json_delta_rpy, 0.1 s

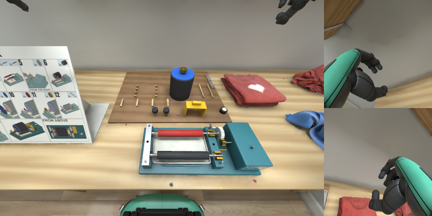R 589 -319 314, 44 -11 -89, 83 -33 45, 16, tips 17 25 107, 17 69 108, 7 44 74, -10 40 66, -21 39 60. L 573 335 353, 48 9 -87, -86 -15 -49, 38, tips 15 -20 125, 24 -73 125, 6 -73 125, -10 -40 66, -21 -39 59. Base. Head 0 34. Camera 200 0 374, 65 0 -76, 0 -100 0

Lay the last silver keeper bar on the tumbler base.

{"right": {"position": {"x": 6.5, "y": 3.3, "z": -13.9}, "rotation": {"roll": 1.4, "pitch": 1.0, "yaw": -3.8}}, "left": {"grip": 0.39}}
